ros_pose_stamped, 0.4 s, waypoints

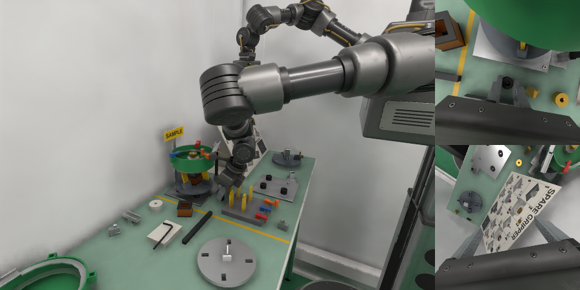R 576 -75 362, 0 0 -100, 64 77 0, 110. L 515 235 16, 37 1 -93, 3 -100 0, 23. Base. Camera 183 844 442, 47 -82 -32, -86 -50 1
right_pose: {position: {x: 0.5763, y: -0.0749, z: 0.3619}, orientation: {x: 0.342, y: 0.940, z: -0.001, w: 0.000}}
right_gripper: {position: 0.1100}
left_pose: {position: {x: 0.5151, y: 0.2347, z: 0.0162}, orientation: {x: -0.982, y: -0.017, z: -0.190, w: 0.002}}
left_gripper: {position: 0.0226}
base: {forward: 0.0000, left: 0.0000, turn_left: 0.000}

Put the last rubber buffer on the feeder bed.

right_pose: {position: {x: 0.5762, y: -0.0750, z: 0.3619}, orientation: {x: 0.343, y: 0.939, z: -0.001, w: 0.000}}
left_pose: {position: {x: 0.5006, y: 0.2094, z: 0.0599}, orientation: {x: -0.983, y: 0.014, z: -0.181, w: -0.007}}
left_gripper: {position: 0.0000}
base: {forward: -0.0001, left: 0.0000, turn_left: 0.000}
